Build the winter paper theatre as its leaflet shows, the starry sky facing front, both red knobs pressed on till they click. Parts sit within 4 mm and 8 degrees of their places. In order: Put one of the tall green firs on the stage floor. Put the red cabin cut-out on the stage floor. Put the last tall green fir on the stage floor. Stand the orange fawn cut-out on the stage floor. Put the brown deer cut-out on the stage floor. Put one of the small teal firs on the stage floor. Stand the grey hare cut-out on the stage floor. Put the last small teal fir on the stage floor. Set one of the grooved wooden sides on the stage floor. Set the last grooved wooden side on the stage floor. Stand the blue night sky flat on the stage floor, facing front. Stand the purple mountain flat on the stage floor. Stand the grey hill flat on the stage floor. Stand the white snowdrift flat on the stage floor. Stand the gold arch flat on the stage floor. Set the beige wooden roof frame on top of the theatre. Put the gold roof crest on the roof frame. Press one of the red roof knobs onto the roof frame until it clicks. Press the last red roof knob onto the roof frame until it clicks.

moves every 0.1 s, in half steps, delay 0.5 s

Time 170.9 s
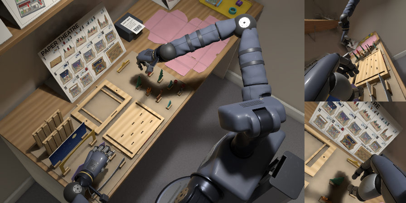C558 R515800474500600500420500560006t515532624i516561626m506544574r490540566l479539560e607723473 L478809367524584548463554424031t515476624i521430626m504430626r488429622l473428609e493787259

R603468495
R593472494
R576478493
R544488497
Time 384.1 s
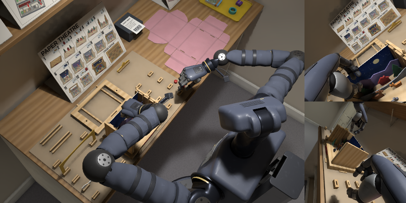C558 R560809455461591483417458464017t514524624i515569626m506543574r490540566l479539560e673759461 L499792407488599505576512436014t515467624i524439625m507439625r490460566l479461559e478723329

L446546427497498495500
L451560433497498495500
L456572440498496496500
L466584451498496496500
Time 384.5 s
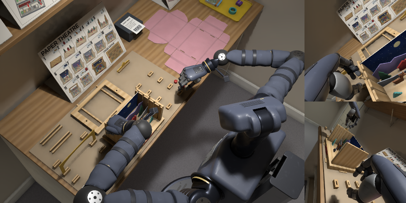C558 R560809455461591483417458464017t514524624i515569626m506543574r490540566l479539560e673760461 L486794388492600503578508438015t515468624i524438625m507439625r490460566l479461560e474727303

L475590464498498496500
L484586479497498497500
L491572490497498497500
L497542497
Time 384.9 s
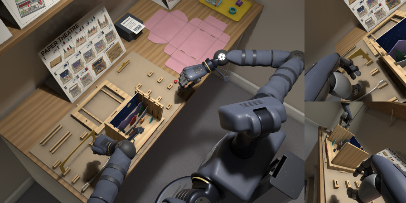C558 R560809455461591483417458464017t514524624i515569626m506543574r490540566l479539560e673760461 L475806373496600502579504439015t515468624i524438625m507439625r490460566l479461560e476737282

hold
hold
hold
hold
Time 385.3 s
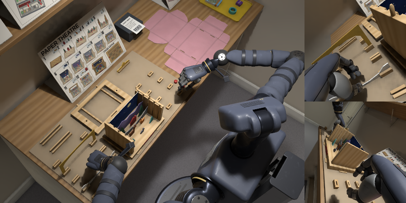C558 R560809455461591483417458464017t514524624i515569626m506543574r490540566l479539560e673759461 L470825365499600500580500440015t515468624i524438625m507439625r490460566l479461560e477748275

hold
L500514500
L500528500
L500534500
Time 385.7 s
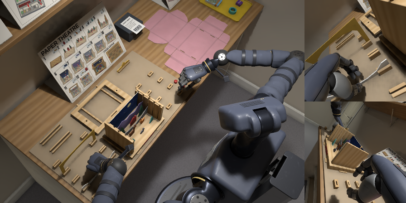C558 R560809455461591483417458464017t514524624i515569626m506543574r490540566l479539560e673759461 L470828365500600500580500441015t515468624i524438625m507439625r490460566l479461560e476750276

L500530500
L500518500
hold
hold
Lt500497500i500504500m500503500
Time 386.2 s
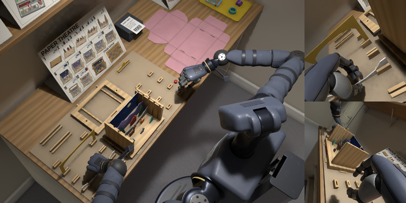C558 R560809455461591483417458464017t514524624i515569626m506543574r490540566l479539560e673759461 L470831365500600500580500441015t515468624i524438625m507439625r490460566l479461560e475751277

Lt500496500i500505500m500504500
Lt500496500i500506500m500504500
Lt500496500i500506500m500504500
Lt500496500i500506500m500504500
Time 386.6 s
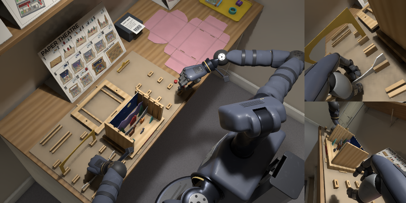C558 R560809455461591483417458464017t514524624i515569626m506543574r490540566l479539560e673759461 L470835365500600500580500441015t515468624i524438625m507439625r490460566l479461560e475753278

Lt500496500m500504500
Lt500496500i499501499m500505500
L501492498t499500500i499503499m499500500
L501482498t500496498i499505498m499501498l500500499
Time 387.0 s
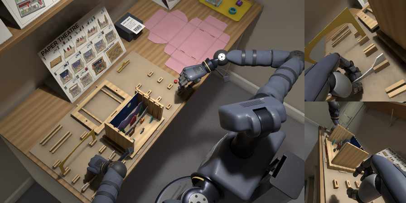C558 R560809455461591483417458464017t514524624i515569626m506543574r490540566l479539560e673759461 L470835366500600500580500441007t515464624i524443626m507442625r490460566l479461560e475753278

L501478498t501492497i498508498m499504497r500500497l500500497
L501476498i498506498l501500497
L502468501i498507498r500500497
L502458501m500503499r500500497l501499497
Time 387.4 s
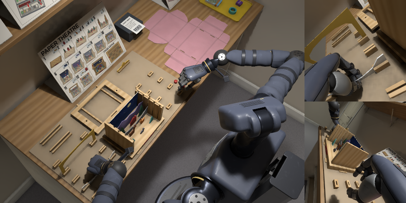C558 R560809455461591483417458464017t514524624i515569626m506543574r490540566l479539560e673759461 L470835366500600500580500441000t515461625i524446626m507446626r490460566l479461560e475753278

L503442503
L506426505i499505498r500500497l500500498
L509412510r499500497l500500498e507460495
L513404516502500501500e505458504
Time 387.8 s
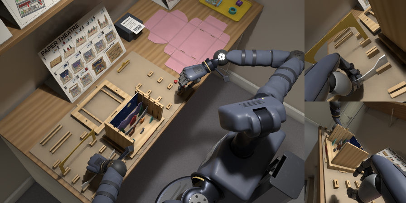C558 R560809455461591483417458464017t514524624i515569626m506543574r490540566l479539560e673759461 L470831365500600500580500441000t515460624i524447626m506447624r491460563l479461557e476752277

L519402521e502458510
L522404524499500502500r500499498l500499498e501452521
L527408530e498448530
L530410536e499446538
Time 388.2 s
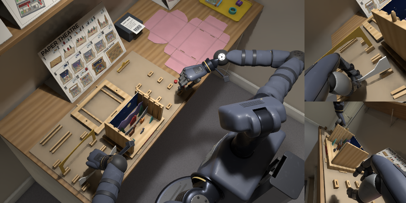C558 R560809455461591483417458464017t514524624i515569626m506543574r490540566l479539560e673759461 L470818366500600500580500441000t515460624i524448626m506446625r491460560l479460554e477747274

L534414541500500500500r500498499l500499499e500446547
L538418545500500503500e503444552
L544422550e507442560
L550428555e510440566
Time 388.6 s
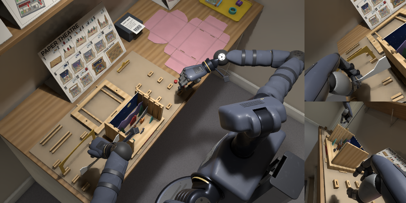C558 R560809455461591483417458464017t514524624i515569626m506543574r490540566l479539560e673760461 L474797370498600500580502441000t515460624i524448626m506446625r490460558l479460552e478738276

L554438560500502500500
L557450566
L562468570502500501500
L563488571500500503500e526462594
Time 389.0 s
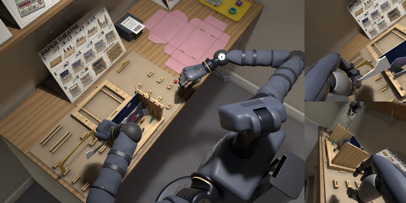C558 R560809455461591483417458464017t514524624i515569626m506543574r490540566l479539560e673759461 L482778379497600500580502441000t515460624i524448626m506446625r490458556l478458551e478725286

L560518568e526474594
L554546560e521494590
L541572547502500501500e512512580
L527588533e503526568
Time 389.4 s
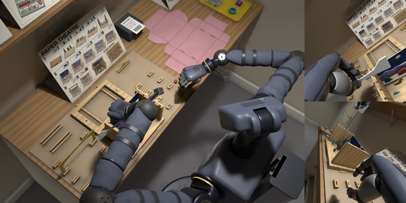C558 R560809455461591483417458464017t514524624i515569626m506543574r490540566l479539560e673759461 L493764392497600500580503440000t515460624i524448626m506446625r490457556l478458551e481713303

L516594518502500501500e496532554
L511590509
L506576502
L502560501
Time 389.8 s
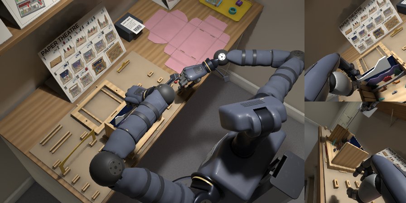C558 R560809455461591483417458464017t514524624i515569626m506543574r490540566l479539560e673759461 L507767407495600500580504440000t515460624i524448626m506446625r490457556l478458551e486708324

L500532500
L501510498
hold
hold
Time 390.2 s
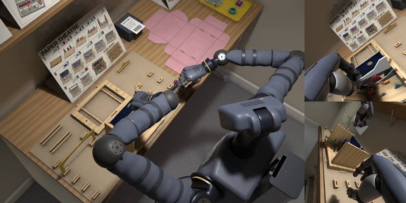C558 R560809455461591483417458464017t514524624i515569626m506543574r490540566l479539560e673759461 L511787413494600500580505440000t515460624i524448626m506446625r490457556l478458551e486714337

L497500500504490501500
L497504500509482502500
L497508500507488501500
L500512500
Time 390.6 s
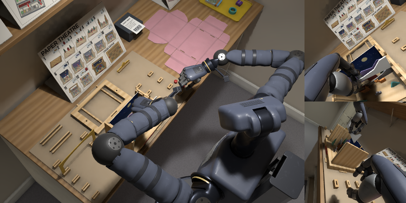C558 R560809455461591483417458464017t514524624i515569626m506543574r490540566l479539560e673759461 L511795413494600501580505440000t515460624i524448626m506446625r490457556l478458551e484719340

L500512500
L500512500e505500507
L503508503
L505502507
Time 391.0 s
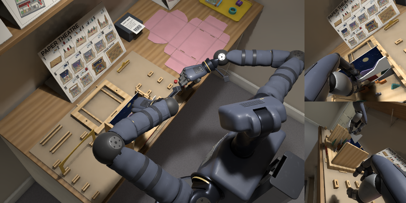C558 R560809455461591483417458464017t514524624i515569626m506543574r490540566l479539560e673759461 L511795413493600504584508446000t515460624i524448626m506446625r490457556l478458551e485719341

L503502505503500500500
L500506500504500498500
L500510497503500497500
L500512497503500497500t500492497
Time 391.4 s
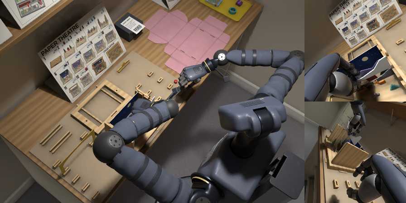C558 R560809455461591483417458464017t514524624i515569626m506543574r490540566l479539560e673759461 L511798413493600505585508447000t515460624i524448626m506446625r490457556l478458551e485720343

L498514499
L498514499
hold
hold
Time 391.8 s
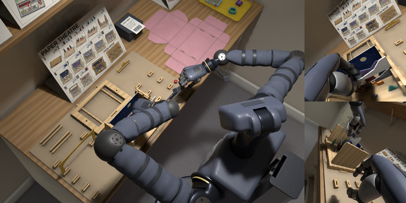C558 R560809455461591483417458464017t514524624i515569626m506543574r490540566l479539560e673759461 L512799414493600506585509447000t515460624i524448626m506446625r490457556l478458551e485721343

hold
L500512500
L500526500499500502500
L500544500
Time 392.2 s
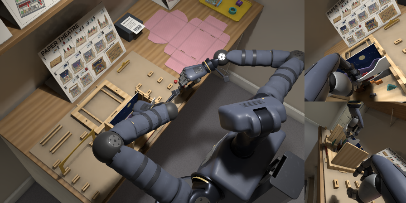C558 R560809455461591483417458464017t514524624i515569626m506543574r490540566l479539560e673759461 L511802414495600508585508448000t515460624i524448626m506446625r490457556l478458551e484723343

L498558499e501528521
L500556497e499532520
L501542498e491542511
L500528500e489540504
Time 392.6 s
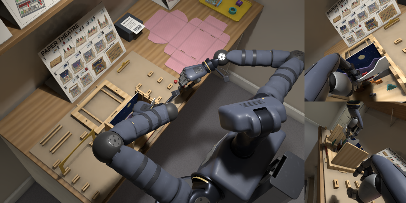C558 R560809455461591483417458464017t514524624i515569626m506543574r490540566l479539560e673759461 L512803414495600507585508448000t515460624i524448626m506446625r490457556l478458551e484724344

L498514499t500494498i499503499m500503499e491528498
L500504500t500498500i500501500m500501500e494516498
Lt500501500i500499500m500499500
L500500500t500502500i500498500m500498500
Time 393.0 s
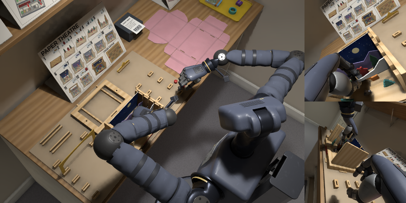C558 R560809455461591483417458464017t514524624i515569626m506543574r490540566l479539560e673759461 L511814414494600507585509447000t515460624i524448626m506446625r490457556l478458551e484730348

Lt500503500i500497500m500497500
Lt500502500
Lt500501500i500495500r500501502l500501502
Lm500499500r500501504l500501503
